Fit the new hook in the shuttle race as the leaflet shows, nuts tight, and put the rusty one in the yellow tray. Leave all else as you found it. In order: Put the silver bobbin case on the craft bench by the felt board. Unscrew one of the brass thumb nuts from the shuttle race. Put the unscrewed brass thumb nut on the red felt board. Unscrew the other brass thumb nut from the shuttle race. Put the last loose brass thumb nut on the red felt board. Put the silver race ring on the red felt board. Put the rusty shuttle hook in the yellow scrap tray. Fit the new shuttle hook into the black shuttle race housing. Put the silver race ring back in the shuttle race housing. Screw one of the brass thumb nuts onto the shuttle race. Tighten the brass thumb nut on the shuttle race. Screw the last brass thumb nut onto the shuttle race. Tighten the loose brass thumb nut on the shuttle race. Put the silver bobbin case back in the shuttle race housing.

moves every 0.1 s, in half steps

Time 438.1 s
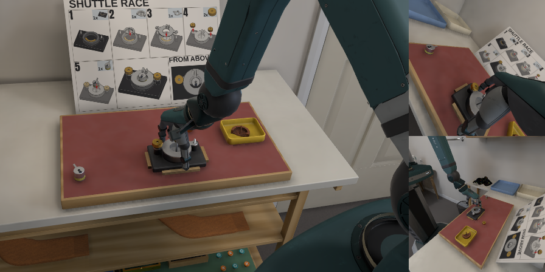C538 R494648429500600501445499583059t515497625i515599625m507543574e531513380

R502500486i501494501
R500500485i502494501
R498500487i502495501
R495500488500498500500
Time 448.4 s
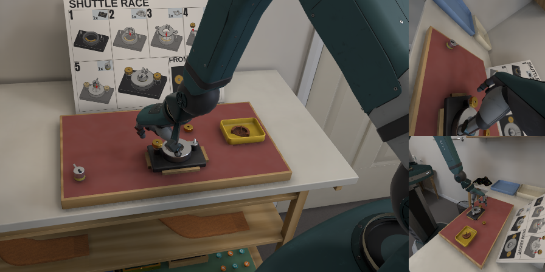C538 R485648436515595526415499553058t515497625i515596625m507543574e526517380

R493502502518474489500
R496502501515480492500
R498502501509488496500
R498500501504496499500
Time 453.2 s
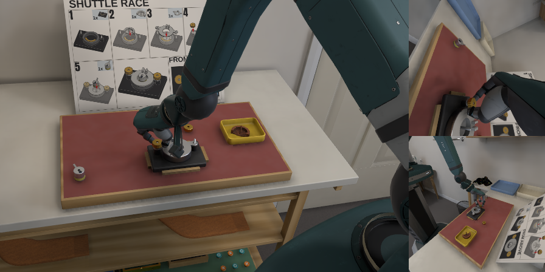C538 R484648437517592537409500542007t513531624i516562625m507544566e525518380

R499498502480526511500
R501498502477530514500
R501498502477534516500t508531487i505472487m500501499
R501498502477536516500
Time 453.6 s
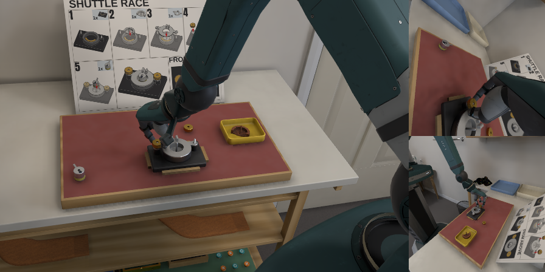C538 R484648437512598517422499562007t511531624i515561625m507544563e526518381

R503498503479536517500
R503500503480534517500
R501500502485530515500t510531486
R502500501488524513500
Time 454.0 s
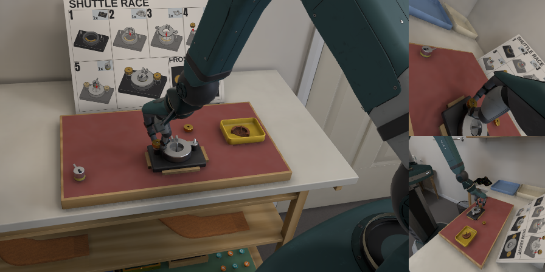C538 R484648437504600503437500578007t512531624i515561625m507545563e527518382

R500500500493514508500
hold
hold
R498500499496510505500
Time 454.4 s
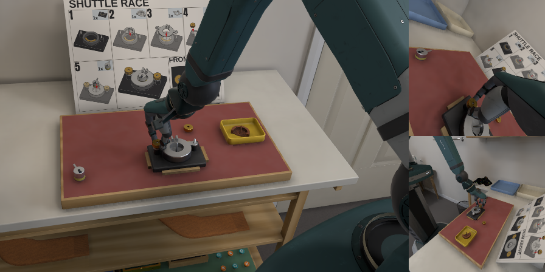C538 R485648437501600501441500581007t512531624i515562625m507545563e527518382

R500500500493518510500
R502500501491526516500
R502500501490532520500
R502500501489534524500
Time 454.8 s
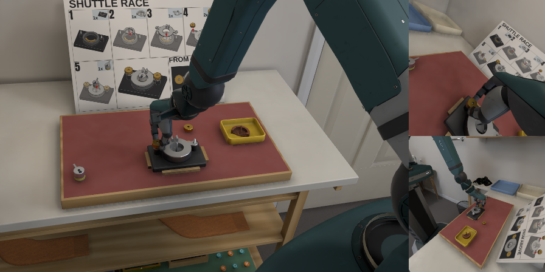C538 R485648437489599496457499590007t512531624i515562625m507545563e528518382

R502502501489536524500t510531486
R502502499490536526500
R502502499492534527500
R502502499495530526500
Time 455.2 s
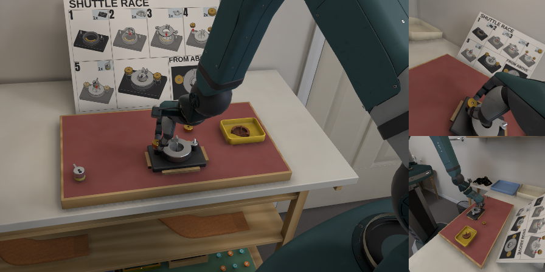C538 R485648437470595494480500598007t513532624i515562625m507545563e529518383

R500502500496524522500
R498500499498514514500
hold
R496500501t510530487
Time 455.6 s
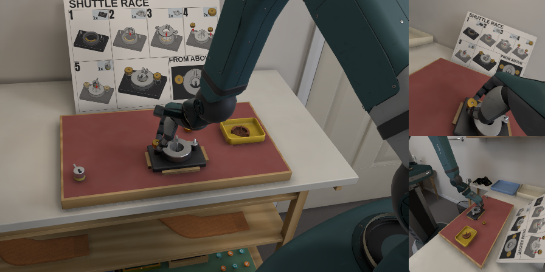C538 R485648437463593496489500599007t513532624i515562625m507545563e529519384

hold
hold
hold
hold
hold
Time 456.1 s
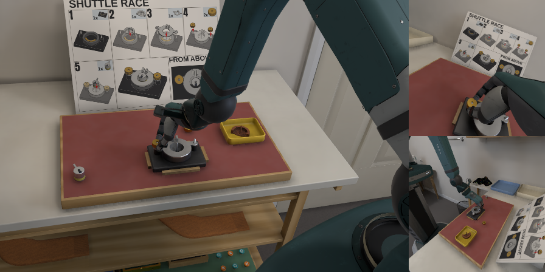C538 R486648437463593496489500599007t514531624i515562625m507545563e529519384

hold
Rt508525491i504477491
Rt503510497i501491497
Rt500499500i500501500
Rt500497500i500503500
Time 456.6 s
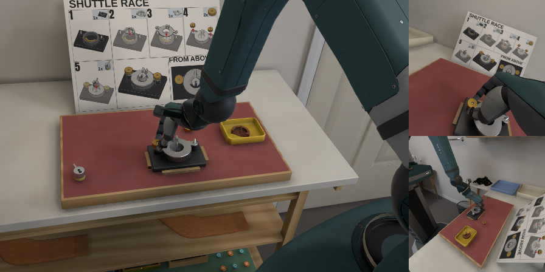C538 R485648437463593496488499599010t513530624i515564625m507545563e529519384

Rt501496500i500504500
Rt502491500i500509500m500499504
Rt502491500m499500506
Rt501495500i500504500m499500506
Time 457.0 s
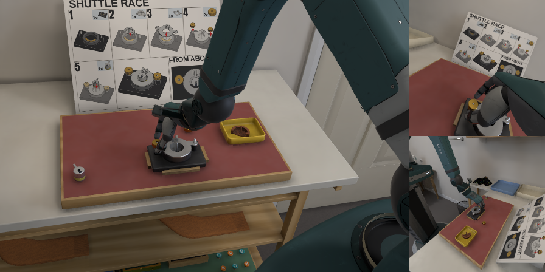C538 R485648437462593496488499599022t515521624i515572625m506544567e529519384

Rt500499500m499500506
R498500499501488490500t500501500m500499505
R496498501505474476500
R493496502508460467500t500501500m500500502
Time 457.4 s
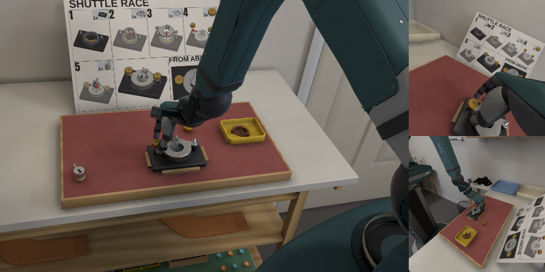C538 R485648437470595495480499598022t515521624i515572625m506543573e529519383

R492496500511450462500m500500502
R492498498516444461500
R492500498519442464500m500500501
R493500496522444467500
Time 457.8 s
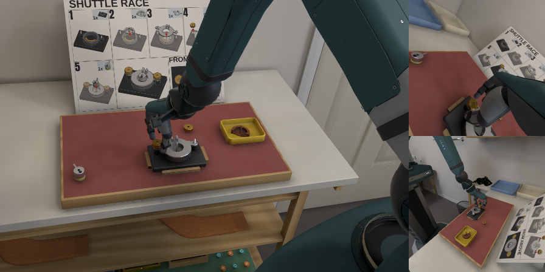C538 R484648437501600501441500581021t515522624i515572625m506543574e528518382

R493500494525444470500
R496500493531444472500
R496502491533444472500
R498502493531452478500
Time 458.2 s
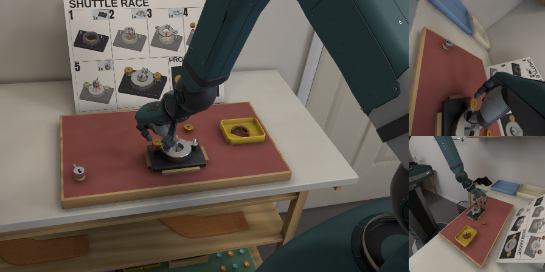C538 R484648437516595526415500552021t515522624i515572625m506543574e526518381

R498502493528462483500
R499502496519478491500
R499502498507490496500
R500500500
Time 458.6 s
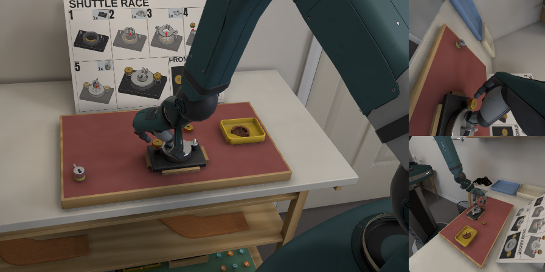C538 R484648436517591539408500540021t515522624i515572625m506543574e525518380

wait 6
Rt500503500i500497500
Rt500504500i500496500
Ri500496500
Rt500503500i500496500
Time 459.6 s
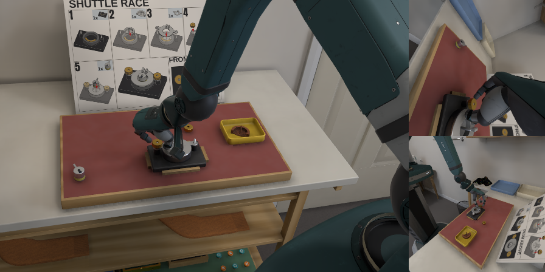C538 R484648436517591538408500540017t515525624i515569625m506543574e525518380

Rt500503500i500496500
Rt500503500i500495500
Rt500503500i500495500
Rt500503500i500495500
Rt500502500i500496499
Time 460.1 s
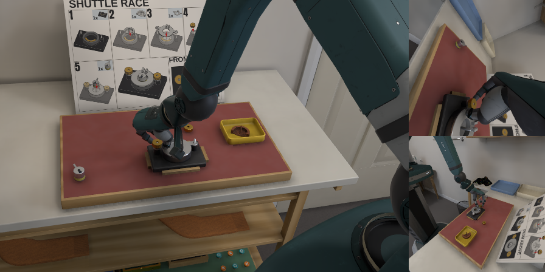C538 R484648436517591538408500540011t515528624i515564626m506543574e525518380

Rt501515496i502484495m500500498
Rt503527490i505473488m500500497
Rt503532486i506469485m500500497
Rt504533485i506468483m500500497
Rt505534484i507467482m500500497
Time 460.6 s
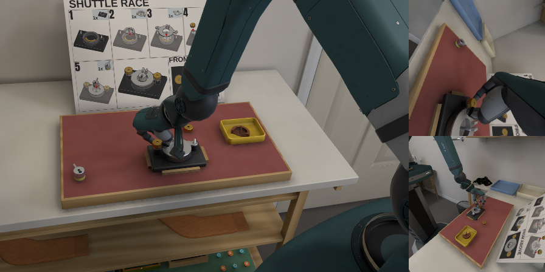C538 R484648437517591538408500540007t515531624i516562625m506543571e525518380

R499498498495506503500m500500497
R500498500488514507500i506467483m500500497
R499498502483522510500m500500497
R499498502478528512500
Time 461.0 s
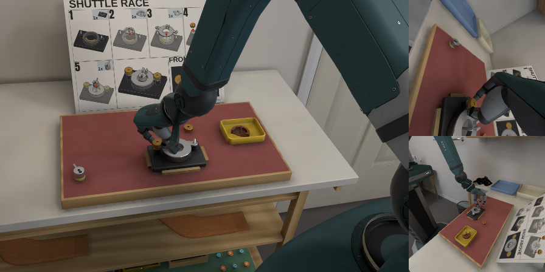C538 R484648437516595529413500550007t513530624i516561625m506544567e525518380

R501498502477532514500m500500497
R501498502479532515500
R501498502481532515500
R501498502481532515500t508534484m500501498
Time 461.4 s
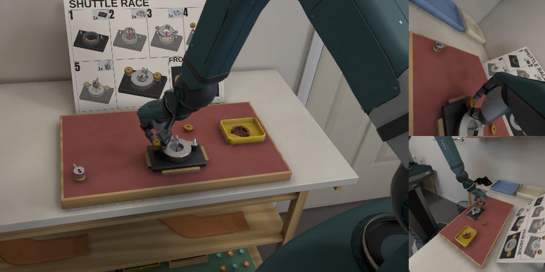C538 R484648437510599512426500568007t511531623i516561625m506544565e526518381

R503498503482534518500
R504498501484534518500
R504498501486532519500t510534484m500501499
R502500501486532519500
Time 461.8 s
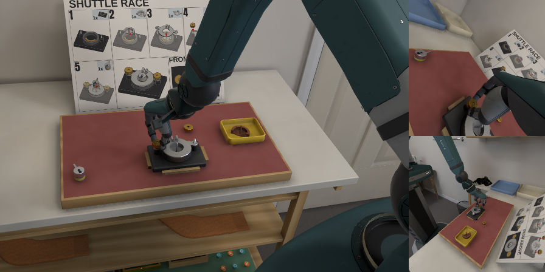C538 R484648437499600500444499583007t511531623i516561625m506545563e527518382

R502500501488532519500
R504500501488532519500
R502500501489532522500
R502500499491532522500t511534484
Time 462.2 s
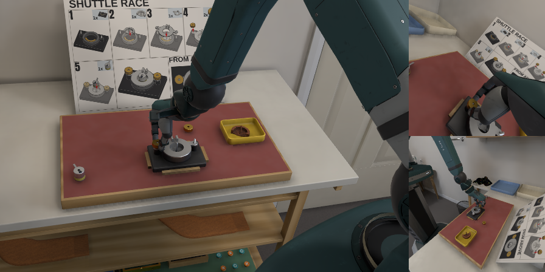C538 R485648437484598494464500593008t511531623i516561625m507545563e528518383

R502500499493532525500
R502502499493532525500
R502502499495530526500
R500502500496524522500
